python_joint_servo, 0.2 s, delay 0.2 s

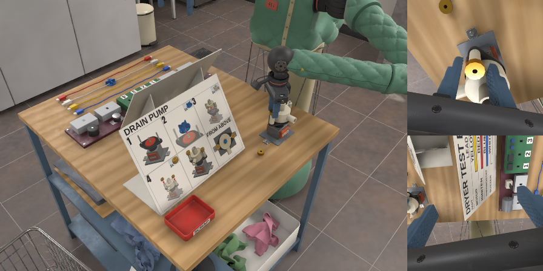R joints 101 34 -70 96 -77 115 -113, 750 -116 468, 0 0 -100, 0 -100 0, 110. L joints 77 55 -75 120 85 -97 18, 665 241 140, -1 0 -100, -72 -70 0, 34. Torso joints 694. Base. Camera 1681 645 948, -62 -43 -65, -57 82 0
right.servo_j([1.764, 0.595, -1.216, 1.684, -1.348, 2.004, -1.976])
right.gripper.move(0.110)
left.servo_j([1.338, 0.965, -1.308, 2.097, 1.487, -1.698, 0.311])
left.gripper.move(0.034)
torso.move(0.694)
base.move(0.000, 0.000, 0.000)

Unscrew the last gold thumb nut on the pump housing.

right.servo_j([1.766, 0.594, -1.215, 1.681, -1.347, 2.005, -1.977])
left.servo_j([1.364, 0.968, -1.333, 2.095, 1.496, -1.688, -0.597])
torso.move(0.692)
